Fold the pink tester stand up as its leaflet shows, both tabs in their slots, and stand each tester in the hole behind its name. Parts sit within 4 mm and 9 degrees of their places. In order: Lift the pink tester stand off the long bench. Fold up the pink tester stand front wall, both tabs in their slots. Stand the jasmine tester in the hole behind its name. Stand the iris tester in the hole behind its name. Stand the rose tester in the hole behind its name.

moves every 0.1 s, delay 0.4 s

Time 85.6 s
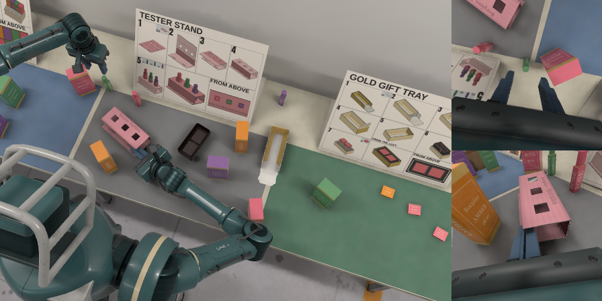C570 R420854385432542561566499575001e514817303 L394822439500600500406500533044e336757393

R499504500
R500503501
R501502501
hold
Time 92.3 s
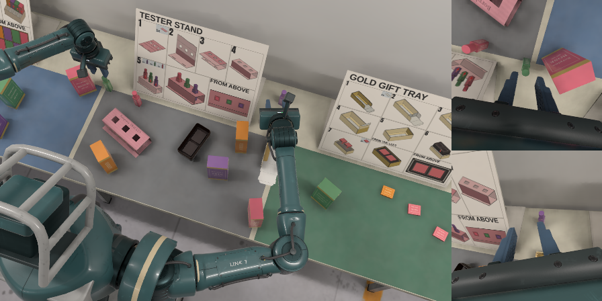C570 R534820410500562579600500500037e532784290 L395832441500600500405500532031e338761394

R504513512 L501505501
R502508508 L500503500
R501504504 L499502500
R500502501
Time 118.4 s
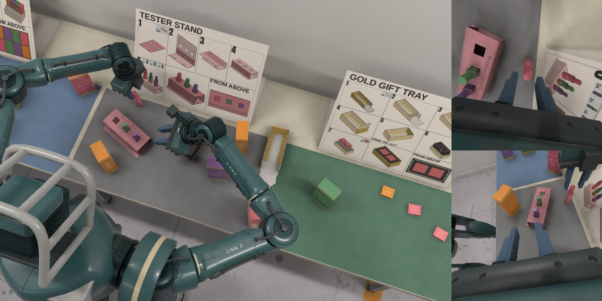C570 R447811378428566521529502596028e527787304 L422838427500600500550500587031e355767395

L499501501500500500503
L499502501
L499504501500500500495
L500505501
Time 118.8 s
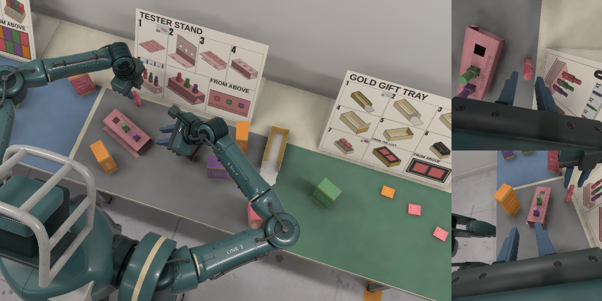C570 R448811378428566521529502596028e528785304 L422838427500600500550500587031e355767395

L500505500
L500507500
L500509500
L501511500
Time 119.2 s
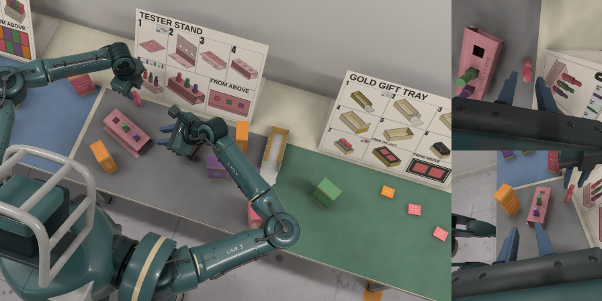C570 R447811378428566521529502596028e528785304 L421839427500600499550500587029e355768395

L501512500
L500511500
L500510500
L500508500
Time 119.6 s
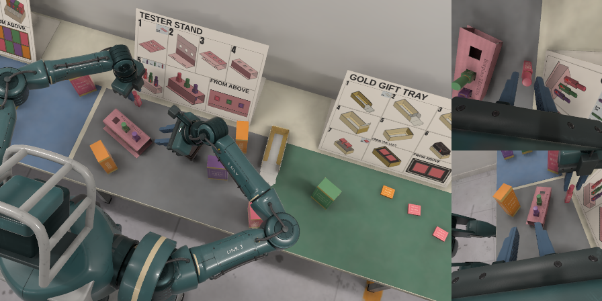C570 R447811378428566521529502596028e528786304 L421843427500600499550500587029e356769395

L500505500
L500502500
hold
hold
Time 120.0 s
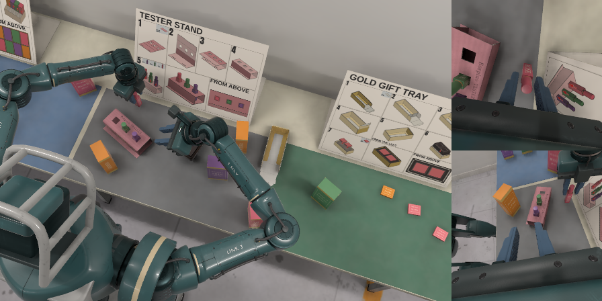C570 R447811378428566521529502596028e528786304 L421847427500600499550501587029e356772395

L500500500500500500472
hold
hold
hold
hold
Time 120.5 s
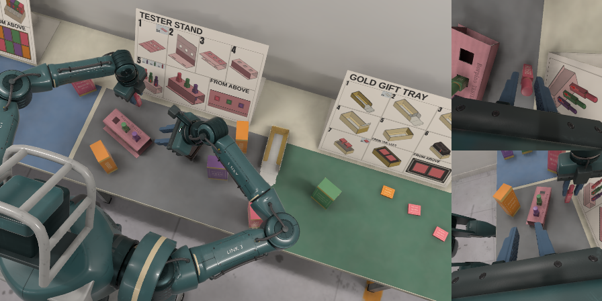C570 R447811378428566521529502596028e528786304 L421848427500600500550500587029e357773395

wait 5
L500499500
L500497500
L500495500
L500494500
L500493500
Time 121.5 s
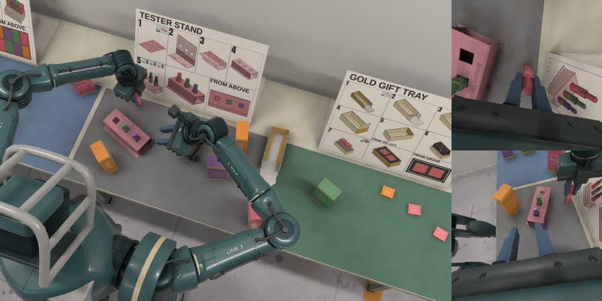C570 R447811378428566521529502596028e528786304 L421848427500600500550500587017e357773395

L500491500e500493500
L499486499
L498482498
L496478497500501500500
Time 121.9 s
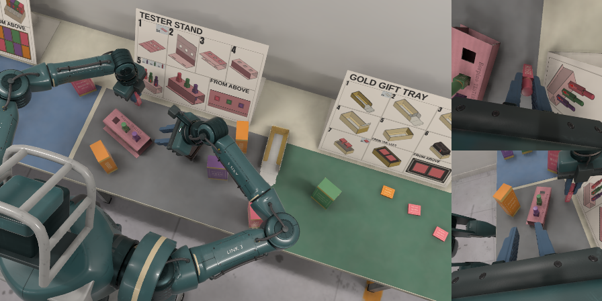C570 R447811378428566521529502596028e528786304 L421846427500600500550500587017e356772395

L495477495500503500500
L493477493500503500500
L492480491499503500500e489485499
L491483490499504500500
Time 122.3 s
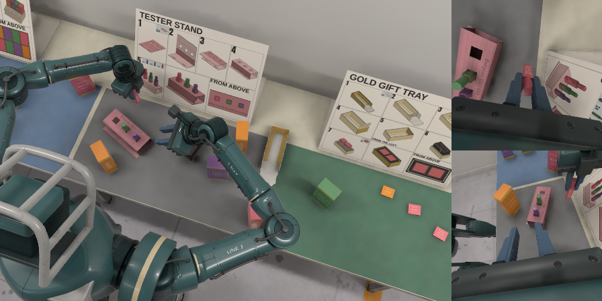C570 R447811378428566521529502596028e528785304 L421840427500600500550500587017e355768395

L491487488500505500500
L491491488500505500500
L490493488500505500500
L489496486499504500500
